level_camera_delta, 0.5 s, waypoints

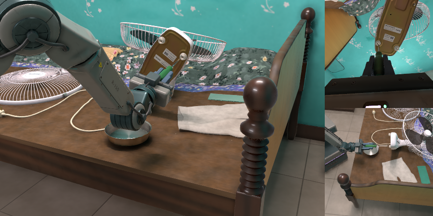R 2 299 964, 41 -18 89, -90 -25 36, 20. Camera 1007, -1 39 92, 100 2 0

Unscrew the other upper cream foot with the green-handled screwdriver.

R500498500554481621480
